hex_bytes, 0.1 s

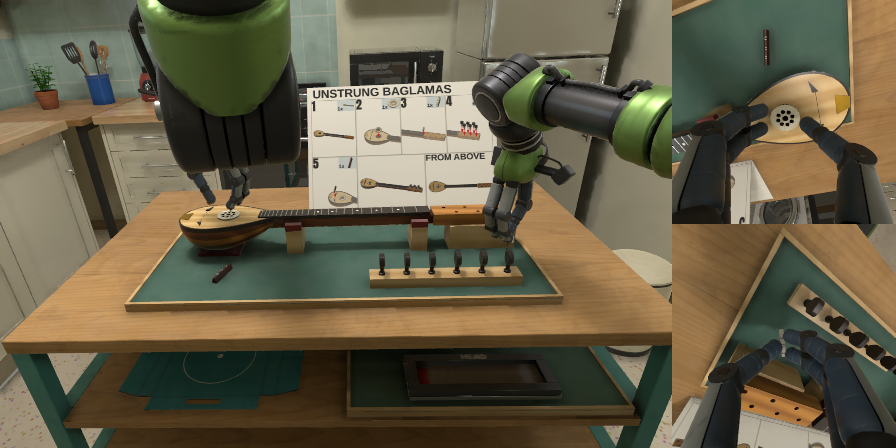R 268 332 632, -10 99 -7, -79 -12 -60, 1, tips 0 -10 145, 12 8 147, -12 8 147. L -219 284 710, 0 100 0, -92 0 39, 34, tips 0 26 145, 12 -25 146, -12 -25 147. Base. Camera 1289, -2 44 90, 100 5 0

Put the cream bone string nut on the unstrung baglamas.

7E08197B07ED7FF840FFF800800800800800800800800800800800800800800800BB5800800800800800800800800800800800800
